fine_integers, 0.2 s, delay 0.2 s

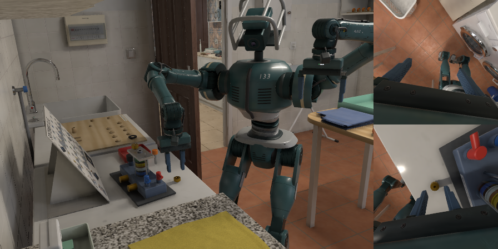R 531 -121 908, 0 0 -100, 77 -64 0, 40. L 319 313 1157, 0 0 -100, 0 -100 0, 110. Base. Camera 1408 499 1411, -80 -52 -30, -53 85 -5
53133,-12123,90845,-28434,-13298,-32,3963,31895,31298,115696,-31415,-21,-5,11000,0,0,0

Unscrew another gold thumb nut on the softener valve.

54050,-14511,96668,-31400,84,-80,4064,31892,31286,115704,-31413,-21,-7,11000,-12,-4,-2
